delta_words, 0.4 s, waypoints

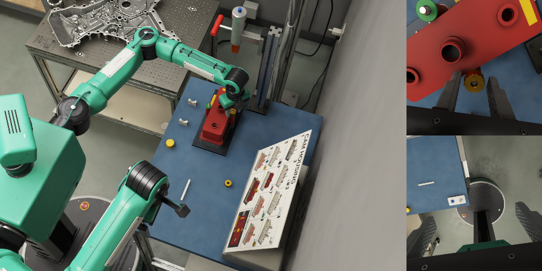R -117 1148 397, 0 100 0, -34 0 -94, 110. L 127 1541 947, 0 100 0, 88 -1 47, 36. Base. Camera 1672, 1 88 48, 100 -1 0

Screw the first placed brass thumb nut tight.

R right 0 L right 0 ccw 6 B500500500
